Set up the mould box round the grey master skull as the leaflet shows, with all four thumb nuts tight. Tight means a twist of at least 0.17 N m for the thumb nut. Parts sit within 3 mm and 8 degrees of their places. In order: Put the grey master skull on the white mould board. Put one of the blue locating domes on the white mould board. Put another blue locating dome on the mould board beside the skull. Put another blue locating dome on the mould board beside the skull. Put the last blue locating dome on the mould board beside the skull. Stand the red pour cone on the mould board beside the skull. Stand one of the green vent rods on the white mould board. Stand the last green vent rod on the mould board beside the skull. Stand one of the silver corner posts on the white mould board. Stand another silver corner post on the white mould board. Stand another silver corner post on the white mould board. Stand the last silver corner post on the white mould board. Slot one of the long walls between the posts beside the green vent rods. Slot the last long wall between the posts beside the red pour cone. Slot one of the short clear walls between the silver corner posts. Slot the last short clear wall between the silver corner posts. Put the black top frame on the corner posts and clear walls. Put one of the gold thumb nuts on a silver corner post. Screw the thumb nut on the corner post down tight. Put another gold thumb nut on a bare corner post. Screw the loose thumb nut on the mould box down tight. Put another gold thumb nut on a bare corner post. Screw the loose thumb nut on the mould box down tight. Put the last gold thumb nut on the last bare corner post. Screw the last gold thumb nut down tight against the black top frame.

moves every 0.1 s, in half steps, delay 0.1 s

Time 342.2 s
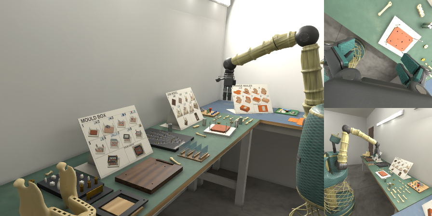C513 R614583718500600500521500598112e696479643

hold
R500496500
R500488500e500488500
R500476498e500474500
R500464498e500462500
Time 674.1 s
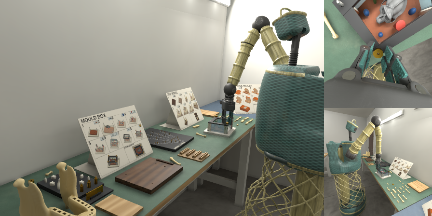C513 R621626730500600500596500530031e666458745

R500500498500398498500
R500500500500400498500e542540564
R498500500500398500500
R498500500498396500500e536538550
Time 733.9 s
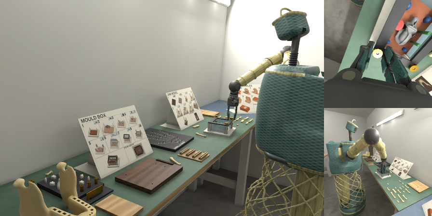C513 R638626766500600500402500520031e738505790

R500500500500398500500e508514504
R500498500500398500500
R500498498500398500500e506514504
R500498498500396500500
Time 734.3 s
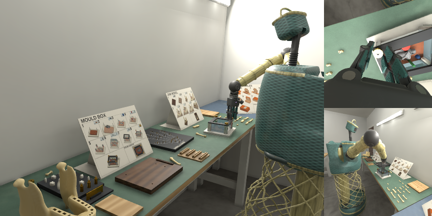C513 R638626766500600500422500437031e740509791

R500500500500398500500e506512504
R500500500500398500500
R500500498500428500500e504510502
R498500498500468500500
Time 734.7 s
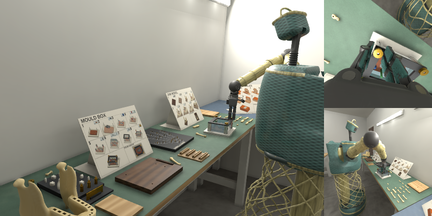C513 R639626766500600500479500402031e740511792

hold
hold
R500498498500502500469
R500498500500510500500
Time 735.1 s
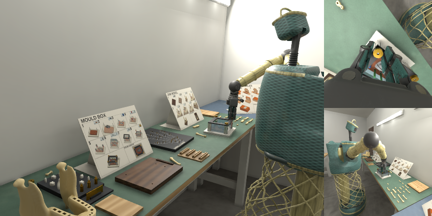C513 R638627766500600500493500400031e741511792

R500500500500544500500
R500500500502582500500e496492498
R500500500502598500500
R500500500500602500500e494490498
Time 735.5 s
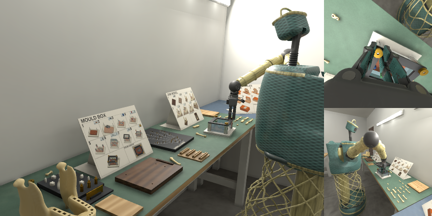C513 R638626766500600500452500412020e740510791

R500500500500602500500
R500500500500604500500e494490496
R498500498500604500500
R498500498500602500500e494490498
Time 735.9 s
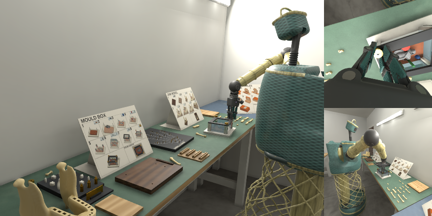C513 R638626766500600500408500462020e739508791

R498500498500602500500
R500500498500602500500e494488496
R500500498500602500500
R500500498500602500500e492486494
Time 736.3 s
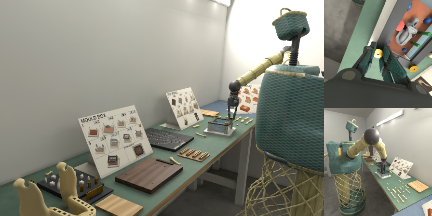C513 R638626766500600500407500538020e737505790

R498500498500602500500e492488496
R498500498502602500500e490486496
R498500498502602500500
R498500498500604500500e488480492
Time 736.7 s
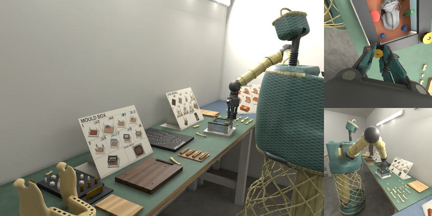C513 R638626766500600500460500592020e735502789

R498500500500602500500
R498500500500602500500e488480494
R498500498500604500500e490482494
R498500498500602500500e486480492
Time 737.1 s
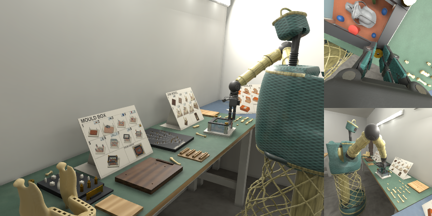C513 R638626766500600500546500589020e732496786

R498500498500602500500e484476490
R498500498502602500500e482476490
R498500498502602500500
R498500498500602500500e478472486
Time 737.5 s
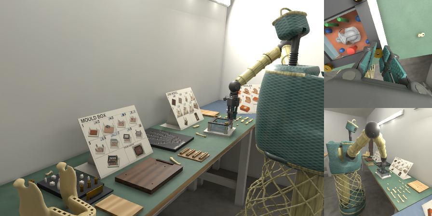C513 R638627766500600500595500531020e727491784

R498500498500604500500e480472486
R498500498500604502500e476470484
R498500498500602502500e474468482
R498500498500604500500e470466480
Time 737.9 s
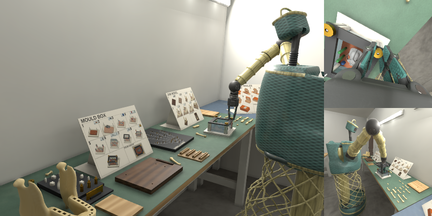C513 R638627766500600500593500464020e724486781

R498500498500604500500e466466476
R498500498500574500500
R498500498500532500500
hold
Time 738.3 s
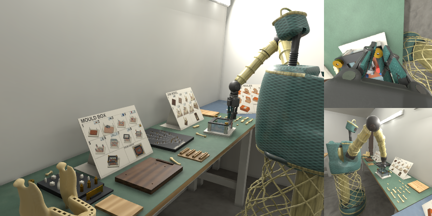C513 R639627766500600500548500412020e717479777

hold
R498500498500498500514
R498500498500490500511e506508506
R500500498500454500500e520520514
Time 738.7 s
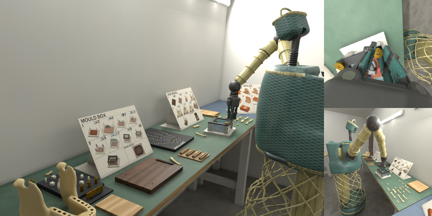C513 R638627766500600500546500411031e717479777

R500500500500414500500e532532522
R500500500500398500500e534536524
R500500500500398500500e530534522
R500498500500396500500e528532518
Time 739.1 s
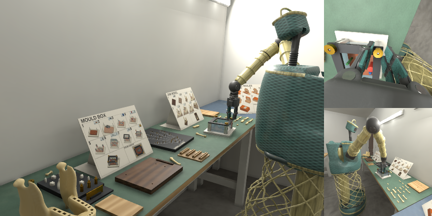C513 R638627766500600500584500447031e722484781

R500498500500398500500e524530514
R500500500500398500500e522530514
R500502498500396500500e520530514
R498500498500398500500e516526514
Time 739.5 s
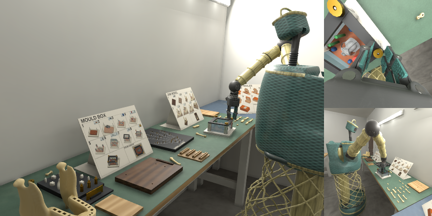C513 R638626766500600500598500522031e728491784

R500500498500398500500e516524512
R500498500500398500500e516522510
R500500500502398500500e514522508
R500500500500398500500e512520508
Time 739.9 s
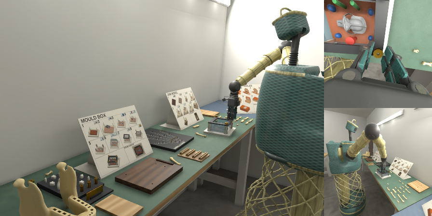C513 R638626766500600500545500589031e733498787

R500500498500396500500e512520508
R498498498500398500500e512520508
R500500498500396500500
R500500500500398500500e510516506
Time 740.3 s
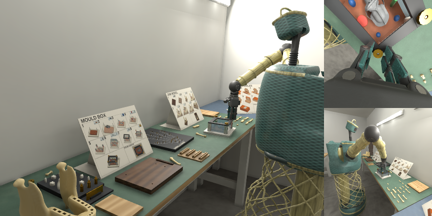C513 R638627766500600500469500595031e735502789

R498498500500398500500e510518506
R498500500500396500500e508518506
R500500498500396500500e508516506
R500500498500398500500e508514506
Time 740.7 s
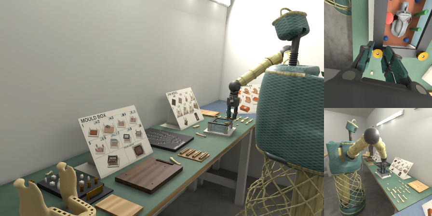C513 R638627766500600500416500554031e737505790

R500500498500398500500e508514504
R500500500502398500500
R500498500502396500500e508512504
R500498498500396500500
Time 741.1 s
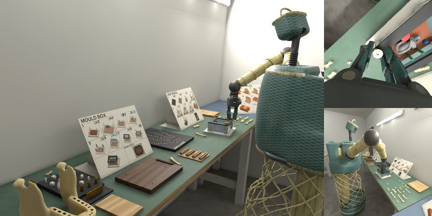C513 R638627766500600500405500469031e739508791

R500500498500398500500e506514504
R500500500500396500500e506514502
R500500500500398498500e506514504
R498498500500400498500
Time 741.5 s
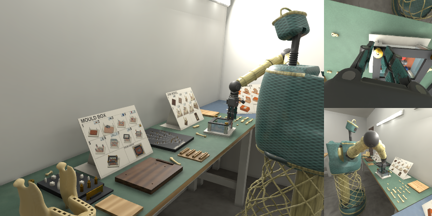C513 R638627766500600500454500411031e740511792

R498498498500428500500
R498500498500470500500
R500500498
hold
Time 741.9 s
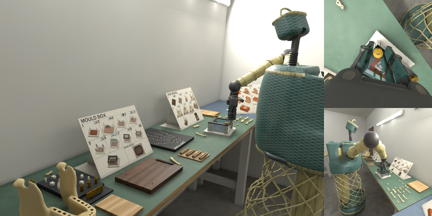C513 R638627766500600500495500400031e740511792

R500500500500500500469
hold
R500498498500504500500
R500498498500534500500e502502500
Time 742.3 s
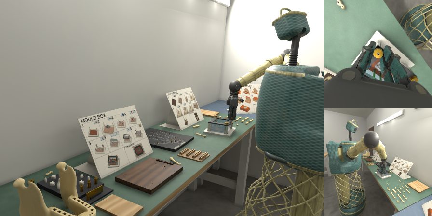C513 R638627766500600500495500400021e740511792

R500498498500572500500
R500498498500594500500e498494498
R498498498500600500500
R498498498500600500500e496490498
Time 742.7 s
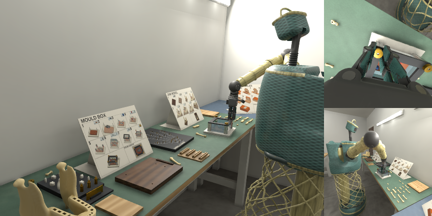C513 R638627766500600500451500413020e740510791

R500498498500602500500
R500498498502602500500e496492498
R500498498502602500500
R500498498500602500500
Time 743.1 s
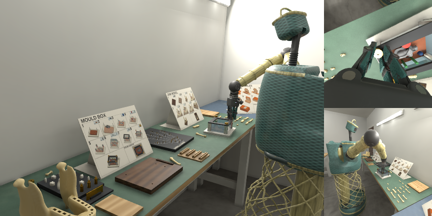C513 R638627766500600500404500471020e739508791

R498498498500602500500e494486496
R498498498500602500500
R500498498500602500500e492484494
R500498498500602500500e494484494
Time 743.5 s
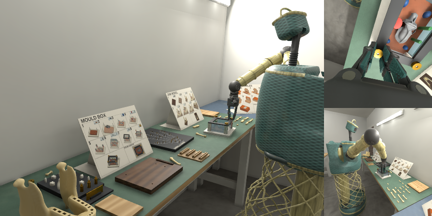C513 R638627766500600500412500547020e737505790

R500498498502602500500e494486496
R500498498502602500500
R498498498500602500500e490484494
R498498498500602500500
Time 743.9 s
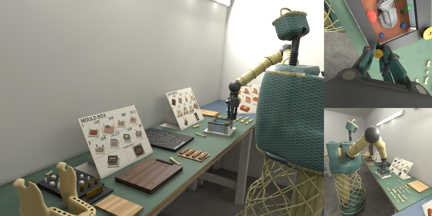C513 R638627766500600500469500595020e735501789

R500498498500602502500e490480490
R500498498500602502500e492486492
R500498498500602500500e488482492
R498498498500602500500e484478492
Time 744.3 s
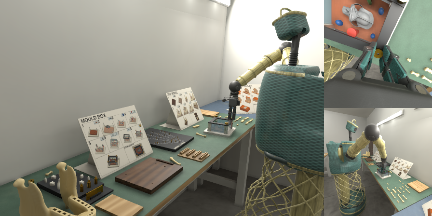C513 R638627766500600500553500585020e732496787

R498498498500602500500e484478490
R498498498500602500500e482476488
R498498498500602500500e482476488
R498498498500574500500
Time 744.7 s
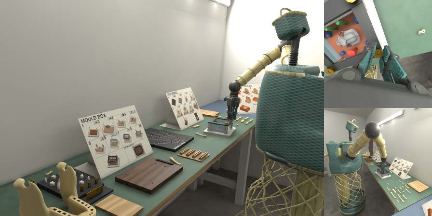C513 R638627766500600500594500534020e729492785

R498498498500530500500
hold
hold
R498498498500502500524
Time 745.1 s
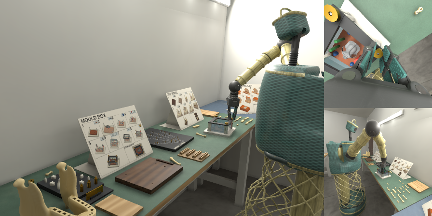C513 R638627766500600500600500502020e727490784

hold
hold
R500500500
R502496500
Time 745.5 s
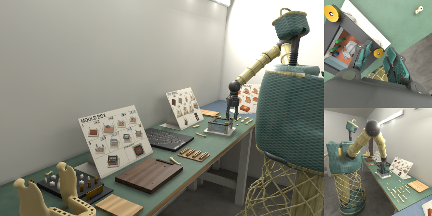C513 R638627766500600500600500501044e727490784

R500478500
R500464498e524490490
R500462498e526492490
R500472498
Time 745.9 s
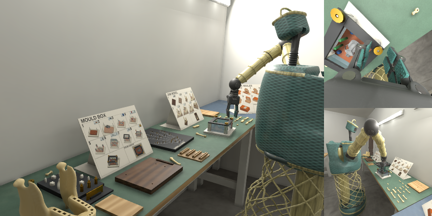C513 R638621766500600500600500501044e730489782

R498486500
hold
hold
hold
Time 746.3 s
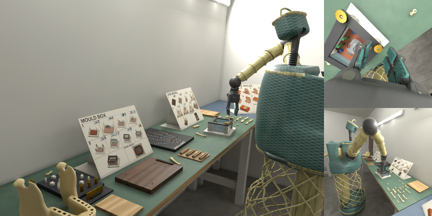C513 R638619766500600500600500501044e732487781

hold
B500500503
B500500508
B500500513
B500500518
